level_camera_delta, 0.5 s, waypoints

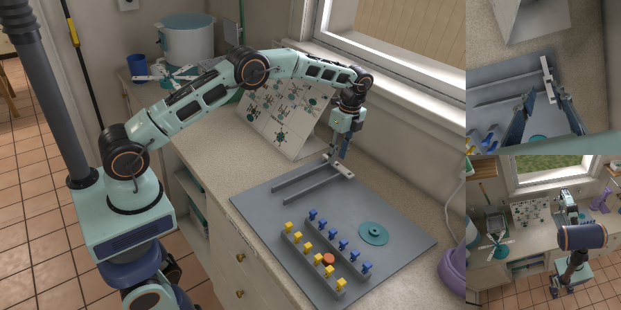R 353 699 858, 0 100 0, 85 0 52, 40. Base. Camera 793, 0 63 78, 100 0 0

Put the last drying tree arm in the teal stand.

R514512510500500499500 B500500500
